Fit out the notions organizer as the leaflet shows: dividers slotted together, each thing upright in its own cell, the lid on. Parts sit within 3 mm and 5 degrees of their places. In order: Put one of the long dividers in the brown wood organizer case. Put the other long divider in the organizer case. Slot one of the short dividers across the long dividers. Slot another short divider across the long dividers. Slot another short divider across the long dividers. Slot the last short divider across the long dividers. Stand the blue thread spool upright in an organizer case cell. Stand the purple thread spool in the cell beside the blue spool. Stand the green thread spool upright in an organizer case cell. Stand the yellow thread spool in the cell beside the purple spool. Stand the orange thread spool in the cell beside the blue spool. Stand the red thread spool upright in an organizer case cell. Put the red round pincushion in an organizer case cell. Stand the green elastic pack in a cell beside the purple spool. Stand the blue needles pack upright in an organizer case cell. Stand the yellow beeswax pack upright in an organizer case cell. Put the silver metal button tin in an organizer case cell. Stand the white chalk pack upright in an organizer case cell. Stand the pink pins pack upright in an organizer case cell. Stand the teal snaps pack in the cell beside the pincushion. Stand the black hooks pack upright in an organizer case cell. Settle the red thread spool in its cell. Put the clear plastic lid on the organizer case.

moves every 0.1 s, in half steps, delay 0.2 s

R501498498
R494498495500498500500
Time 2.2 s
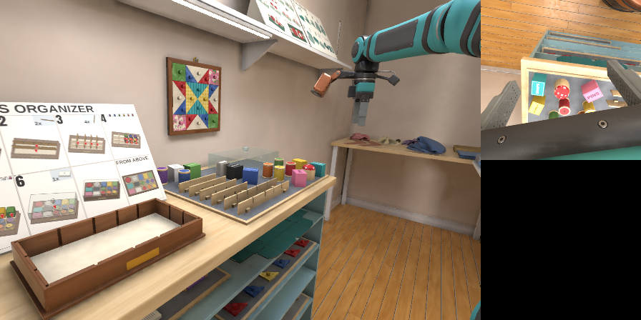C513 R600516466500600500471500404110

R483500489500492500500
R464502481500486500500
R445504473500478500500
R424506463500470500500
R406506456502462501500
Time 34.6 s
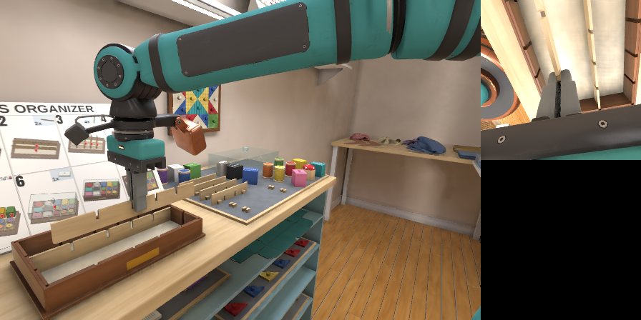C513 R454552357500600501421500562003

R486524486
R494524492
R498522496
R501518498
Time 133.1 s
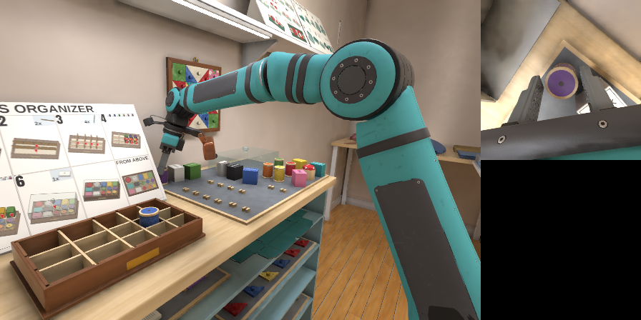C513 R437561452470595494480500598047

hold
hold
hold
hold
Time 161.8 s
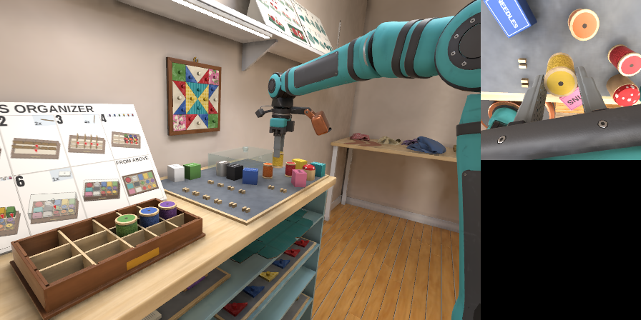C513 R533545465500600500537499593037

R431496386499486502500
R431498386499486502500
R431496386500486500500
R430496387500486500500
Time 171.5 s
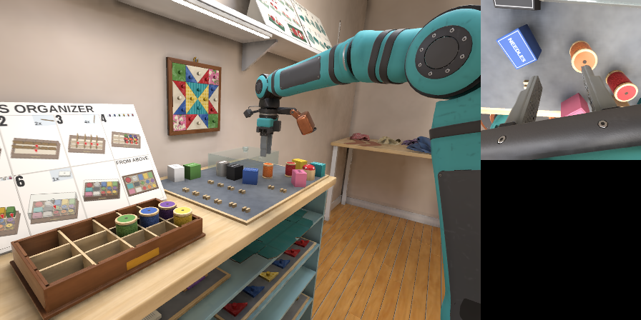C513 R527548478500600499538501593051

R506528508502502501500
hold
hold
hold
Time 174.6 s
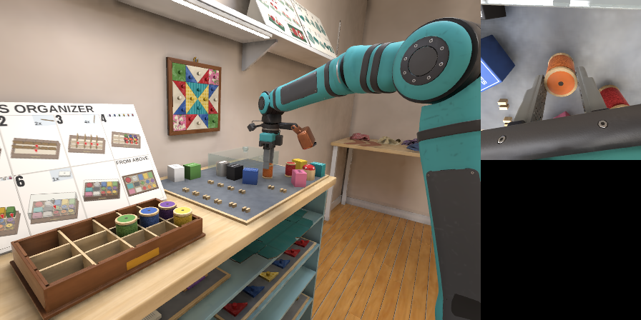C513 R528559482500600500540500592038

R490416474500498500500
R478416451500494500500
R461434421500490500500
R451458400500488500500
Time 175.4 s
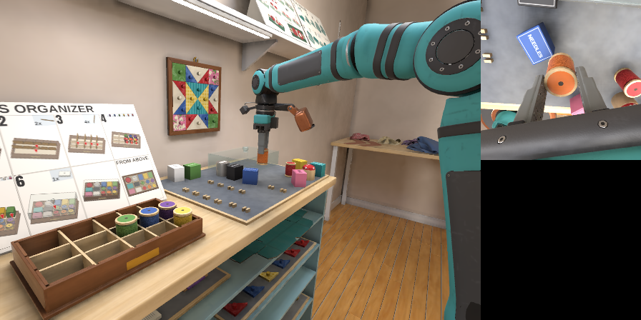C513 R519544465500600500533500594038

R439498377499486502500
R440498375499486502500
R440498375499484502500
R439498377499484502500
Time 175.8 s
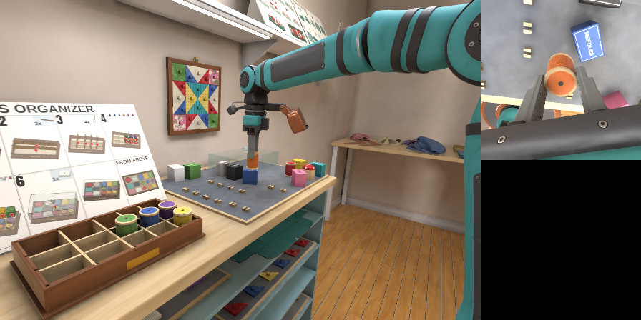C513 R508544445500600500525499597038

R440496375499486502500
R440498375499486502500
R440496375500486500500
R440498375500486500500
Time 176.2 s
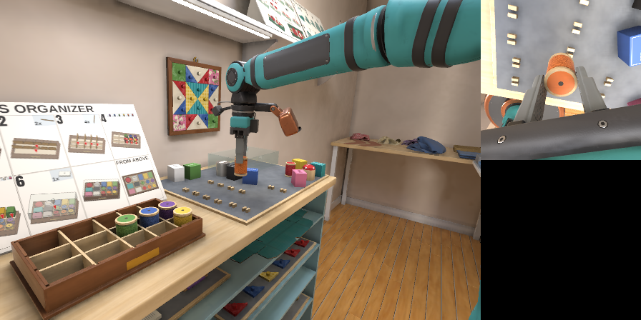C513 R499544427500600500518500598038

R439496377500486500500
R439498377499486502500
R439498377499484502500
R439496377499484502500
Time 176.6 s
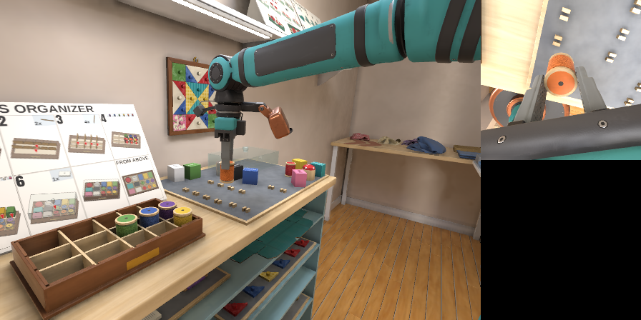C513 R491544411501600501512499599038

R439496377499484502500
R439498377499486502500
R439500377497486500500
R439500377499486502500
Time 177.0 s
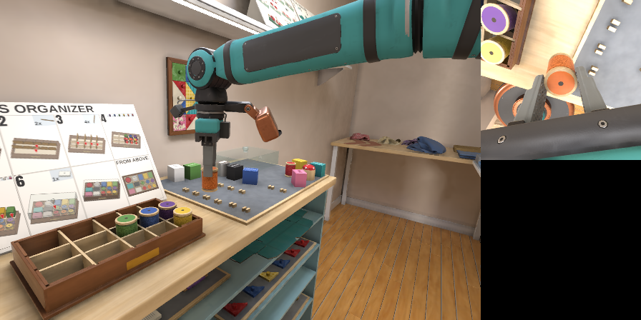C513 R481544393500600501504499600038

R439498377499486502500
R440500378499486502500
R446506390499488502500
R455516411499490502500
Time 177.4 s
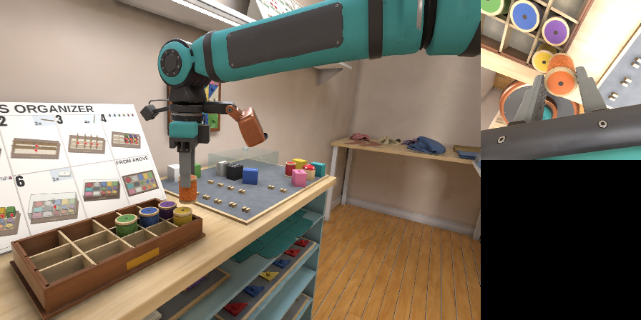C513 R470545372500600501496499600038

R469528440499492502500
R483532468
R493526486
hold
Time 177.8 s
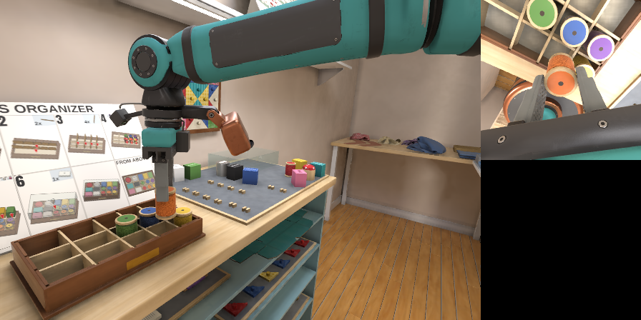C513 R465549363500600500492500600038

hold
hold
hold
hold
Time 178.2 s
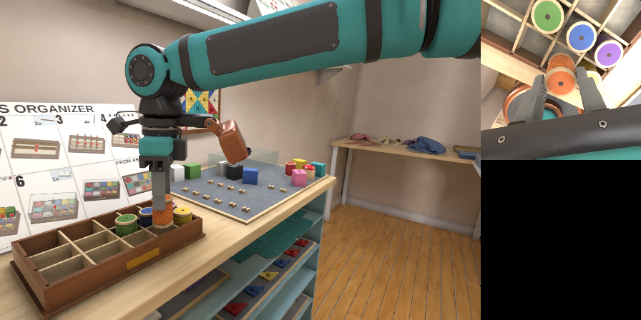C513 R465550363500600500492500600038

hold
R502498501
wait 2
R502502501
R501506498
R501510498
R501512498
R501512498
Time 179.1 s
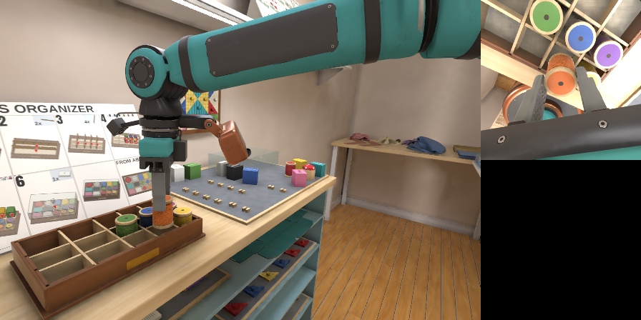C513 R465552363500600500492500600038

R501514498
R501514498
R503514500
R503514500
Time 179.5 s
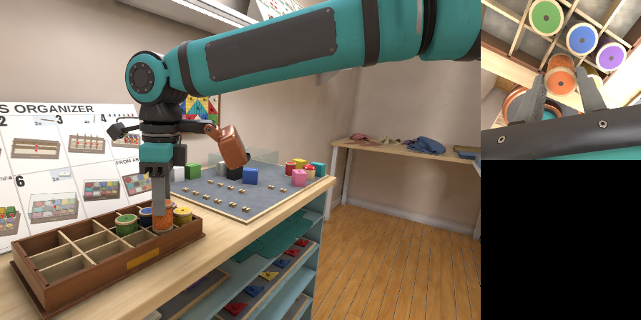C513 R465554363500600500492500600038

R503514500
R503512500
R501512498
R500512500
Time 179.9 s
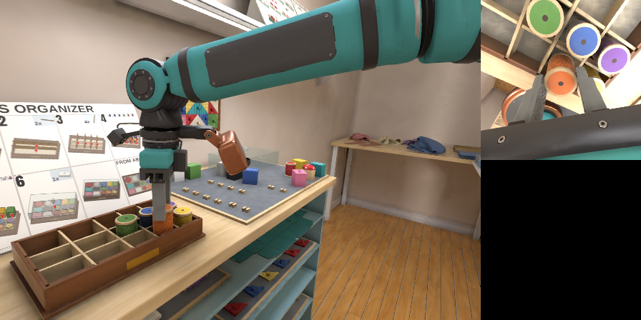C513 R465556363500600500492500600038

R500514500
R500514500
R501514498
R501512498
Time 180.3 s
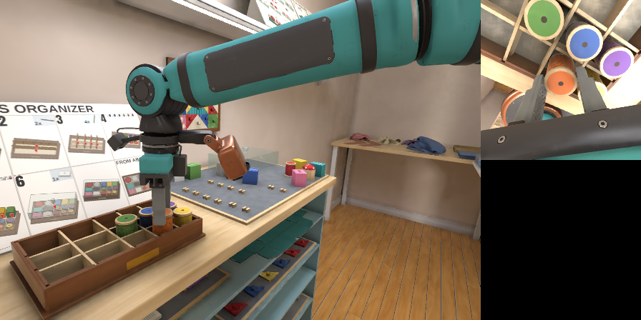C513 R465558363500600500492500600038

R503510500
R503508500
hold
R501504498
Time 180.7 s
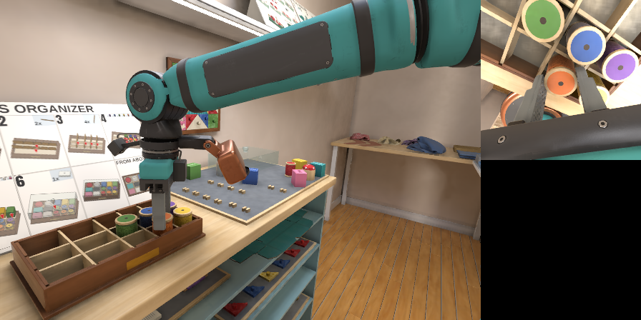C513 R465561363500600500492500600038

hold
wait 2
R500502500500500500515
R500500500500500500506
hold
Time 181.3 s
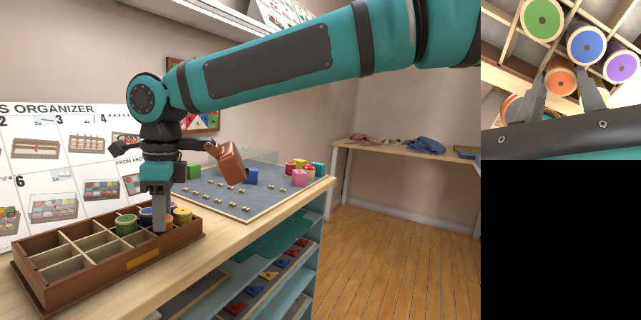C513 R465561363500600500492500600051

hold
hold
hold
hold
hold
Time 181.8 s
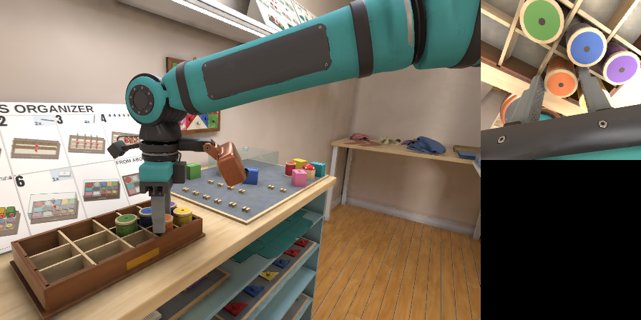C513 R465561363500600500492500600044

R503484500
R503468500
R508448506
R514436517500502500500
R531442544500506500500
R549454572500510500500
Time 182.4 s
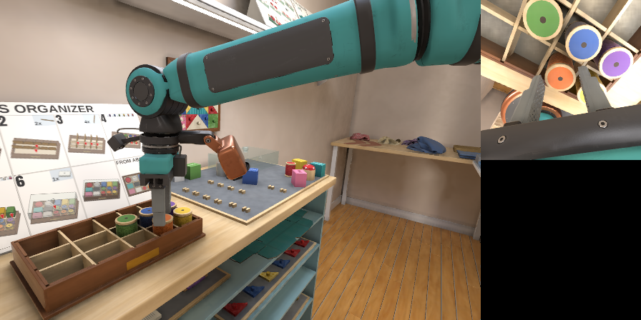C513 R465556364500600500492500600044

R565472598500512500500
R574482611500512500505
R579490615500512500500
R581492616501512498497
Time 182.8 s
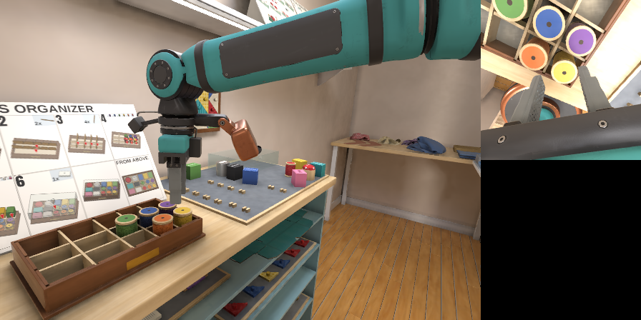C513 R473550376500600500497500600049

R581494616501512498500
R581494616501514498500
R581496616501514498500
R581496616501514498500
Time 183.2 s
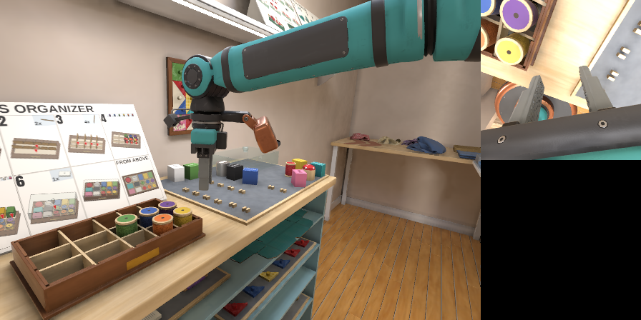C513 R485549393500600499503501600046

R581496616503514500500
R581496616503512500505
R582496617503512500500
R582494617501512498497
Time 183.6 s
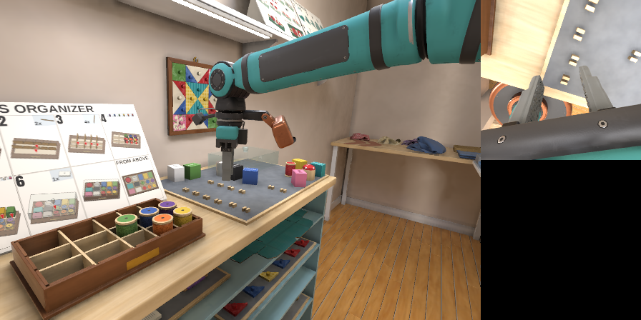C513 R497549410500600499510501599051

R582494617501514498500
R581496616501514498500
R581496616501514498500
R581494616503514500500
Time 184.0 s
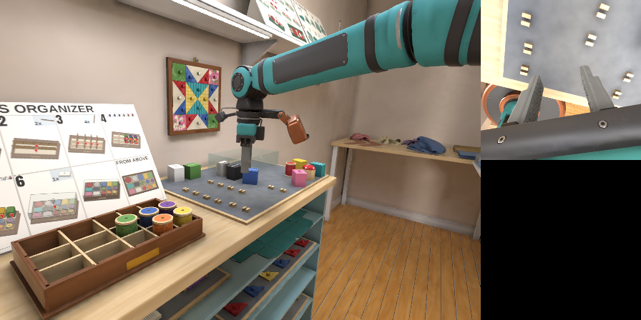C513 R510548430500600499517501598048

R581496616501514498500
R581494616503512500505
R582494614501512498500
R581494616501512498500
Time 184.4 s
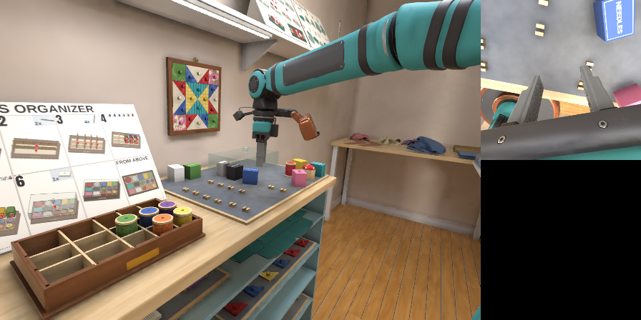C513 R521548445500600499523501597051

R581494616501514498500
R581496616501514498500
R581496616503514500500
R581496616501514498500
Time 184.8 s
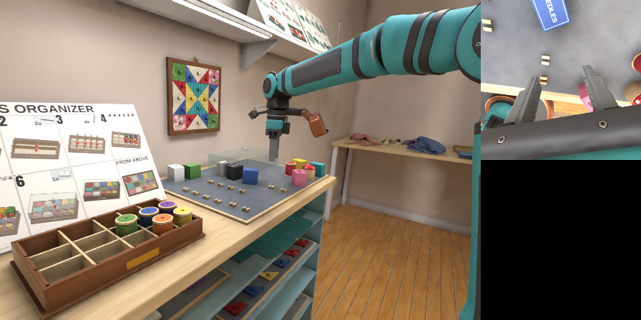C513 R533547463500600499530501596053

R579494617501512498503
R576496615501512498500
R566510599501510498496
R554524579502510501500
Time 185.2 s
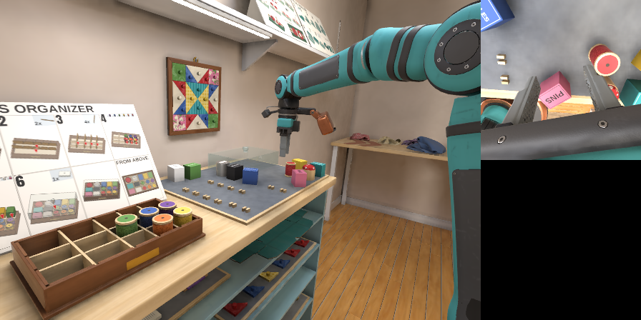C513 R544547480500600499536501593056

R535536549
R520540527
R509530508
R504516501501500498500
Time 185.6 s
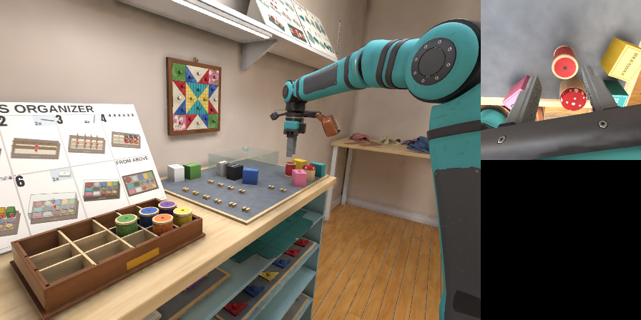C513 R551552490500600499540501592052

hold
hold
hold
hold
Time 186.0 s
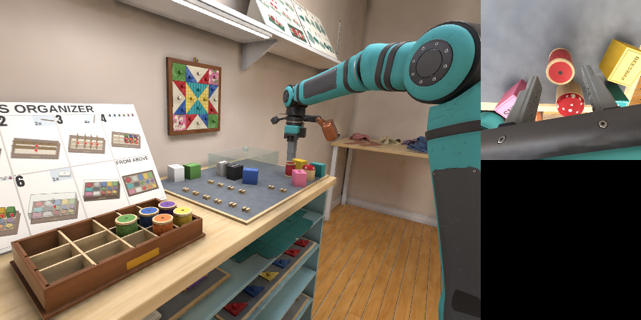C513 R552554491500600500540500592052

hold
hold
R501498496
hold
hold
R501496496
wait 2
R501504498
R501512498
R501524498
R501532496
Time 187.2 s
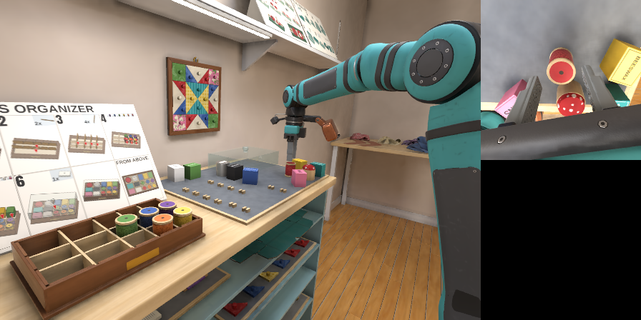C513 R551555490500600500540500592052

R501532496
R501526496
R501516498
R501508498
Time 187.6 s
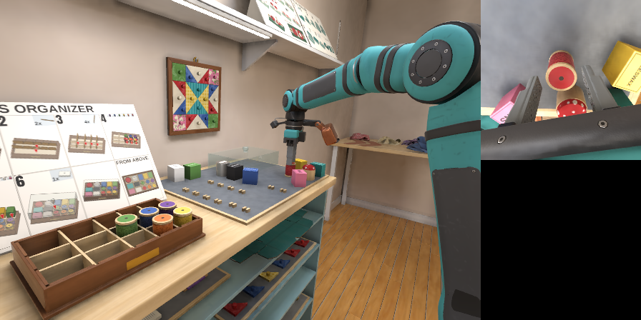C513 R551559490500600500540500592052

hold
hold
hold
R501496498500500500481
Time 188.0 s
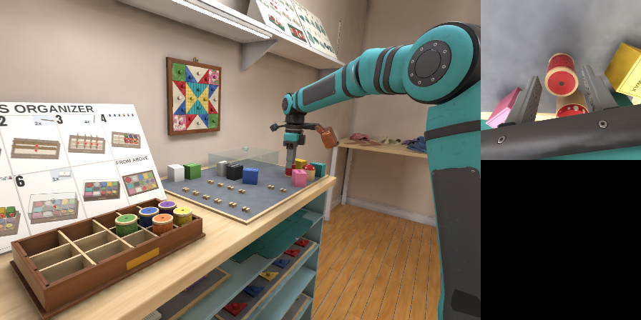C513 R551561490500600500540500592052

hold
hold
hold
hold
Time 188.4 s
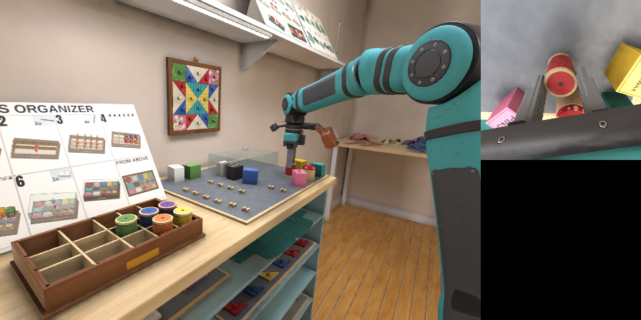C513 R551561490500600500540500592037

hold
R501484496
R501470496
R501446496
R499428492
R488414477500498500500
R473412454502496501500
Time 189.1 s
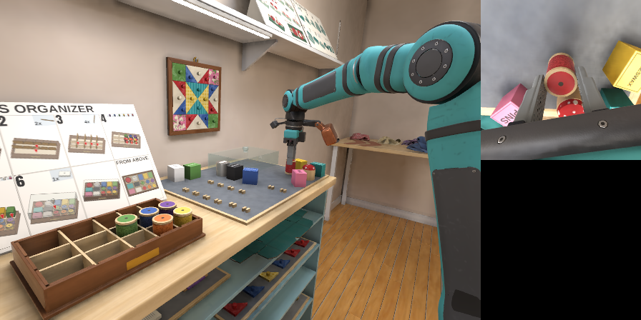C513 R551555490500600500540500592037

R453434428502492501500
R438458405500490500500
R430482393500490500500
R427492388500490500500
